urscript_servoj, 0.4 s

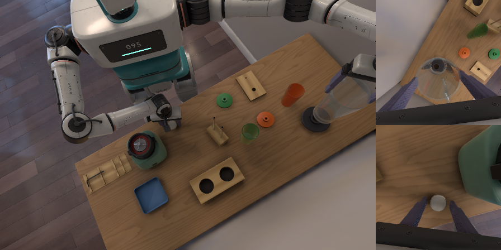R joints 85 2 -120 109 -106 64 121, 279 19 26, 0 0 -100, -15 -99 0, 66. L joints 107 67 -86 47 -99 109 126, 439 644 340, 0 0 -100, -53 -85 0, 118. Torso joints 398. Base. Camera 657 135 1067, -32 -4 -95, 22 97 -11
servoj([1.4792, 0.0364, -2.0960, 1.8949, -1.8510, 1.1116, 2.1052]) # right
rq_move(124) # right
servoj([1.8721, 1.1759, -1.4989, 0.8200, -1.7290, 1.9040, 2.1993]) # left
rq_move(20) # left
set_torso([0.398])
set_base([0.000, 0.000, 0.0000])

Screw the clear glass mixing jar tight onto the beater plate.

servoj([1.4775, 0.0456, -2.0968, 1.8991, -1.8560, 1.1039, 2.1014]) # right
rq_move(241) # right
servoj([1.8799, 1.1751, -1.4978, 0.8242, -1.7331, 1.9131, 2.2026]) # left
rq_move(40) # left
set_base([0.000, 0.000, 0.0006])
